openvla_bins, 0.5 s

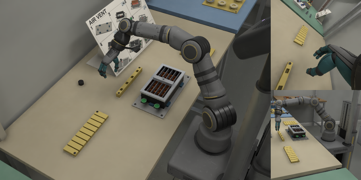R -111 -77 1398, -2 72 70, -80 40 -44, 46, tips 13 10 105, 20 69 106, 5 68 106. Base. Camera 1922, -2 -70 -71

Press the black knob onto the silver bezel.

94 120 137 128 175 180 145 128 128 128 128 128 128 128 128 128 128 128 128
